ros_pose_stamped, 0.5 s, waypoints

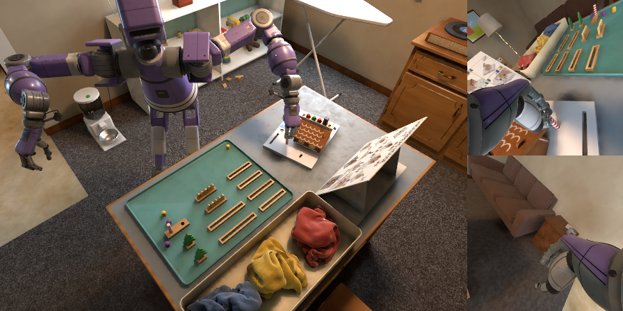R 458 -367 1002, 0 0 -100, 90 -43 0, 34, tips 15 22 125, 24 71 126, 6 71 125, -10 40 66. L 236 562 901, 1 4 -100, -100 -4 -1, 2, tips 15 -37 124, 24 -54 126, 6 -54 125, -10 -43 56. Base. Camera 1143 317 1816, -65 1 -76, 1 100 -1
right_pose: {position: {x: 0.4580, y: -0.3671, z: 1.0016}, orientation: {x: -0.845, y: -0.535, z: -0.001, w: 0.002}}
right_gripper: {position: 0.0335}
right_thumb: {thumb_x: 0.0152, thumb_y: 0.0222, thumb_z: 0.1249}
right_index: {index_x: 0.0237, index_y: 0.0706, index_z: 0.1259}
right_middle: {middle_x: 0.0061, middle_y: 0.0709, middle_z: 0.1255}
right_ring: {ring_x: -0.0098, ring_y: 0.0403, ring_z: 0.0662}
left_pose: {position: {x: 0.2360, y: 0.5623, z: 0.9012}, orientation: {x: -0.721, y: 0.692, z: 0.011, w: 0.018}}
left_gripper: {position: 0.0025}
left_thumb: {thumb_x: 0.0146, thumb_y: -0.0365, thumb_z: 0.1240}
left_index: {index_x: 0.0235, index_y: -0.0544, index_z: 0.1259}
left_middle: {middle_x: 0.0058, middle_y: -0.0536, middle_z: 0.1250}
left_ring: {ring_x: -0.0099, ring_y: -0.0427, ring_z: 0.0561}
base: {forward: 0.0000, left: 0.0000, turn_left: 0.000}

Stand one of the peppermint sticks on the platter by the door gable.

right_pose: {position: {x: 0.4578, y: -0.3670, z: 1.0014}, orientation: {x: -0.845, y: -0.535, z: -0.001, w: 0.001}}
right_gripper: {position: 0.0337}
right_thumb: {thumb_x: 0.0153, thumb_y: 0.0222, thumb_z: 0.1249}
right_index: {index_x: 0.0237, index_y: 0.0707, index_z: 0.1259}
right_middle: {middle_x: 0.0060, middle_y: 0.0708, middle_z: 0.1255}
right_ring: {ring_x: -0.0098, ring_y: 0.0403, ring_z: 0.0655}
left_pose: {position: {x: 0.2318, y: 0.5674, z: 0.8982}, orientation: {x: -0.721, y: 0.691, z: -0.039, w: 0.014}}
left_gripper: {position: 0.0000}
left_thumb: {thumb_x: 0.0159, thumb_y: -0.0462, thumb_z: 0.1211}
left_index: {index_x: 0.0217, index_y: -0.0466, index_z: 0.1230}
left_middle: {middle_x: 0.0064, middle_y: -0.0501, middle_z: 0.1231}
left_ring: {ring_x: -0.0099, ring_y: -0.0422, ring_z: 0.0561}
base: {forward: -0.0001, left: 0.0001, turn_left: 0.000}
